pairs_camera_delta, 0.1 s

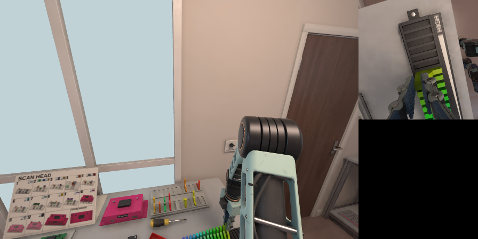R 242 524 600, 0 96 29, 18 28 -94, 13. Base. Camera 756, 0 -96 -28

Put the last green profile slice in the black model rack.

position x=+0 y=+3 z=+0 grip=-5
